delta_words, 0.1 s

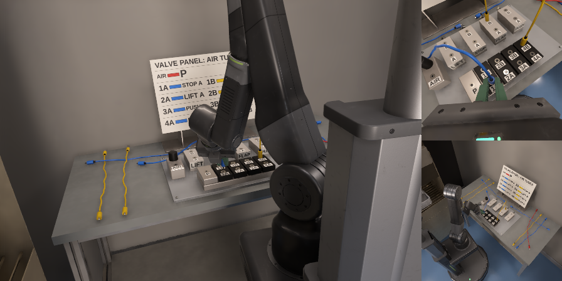R 5 431 864, 14 80 59, 97 0 -24, 13. Base. Camera 523, -3 38 92, 100 7 0

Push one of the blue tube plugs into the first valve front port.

R right 0 close 13 B500500500
